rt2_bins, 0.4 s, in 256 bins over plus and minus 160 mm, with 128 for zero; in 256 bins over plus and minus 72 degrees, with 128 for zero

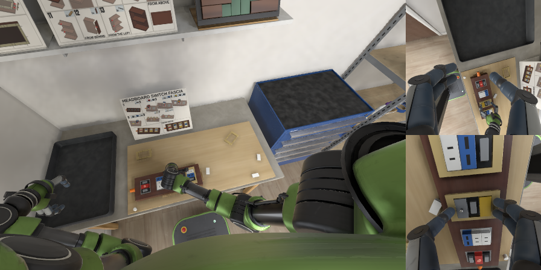R 398 74 72, 0 0 -100, -100 0 0, 69, tips 0 -43 146, 12 43 146, -12 43 146. L 335 464 380, 20 14 -97, 93 -33 14, 59, tips 0 39 145, 12 -38 147, -12 -38 146. Base. Head -14 59. Camera 96 -16 1010, 50 -12 -86, -24 -97 0

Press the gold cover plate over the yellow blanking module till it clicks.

0 129 128 164 128 128 128 110 128 128 127 128 128 128 128 128 128 128 128 128 128 128 128 135 128 128 128 128 128 128 128 128 128 128 128 128 128 128
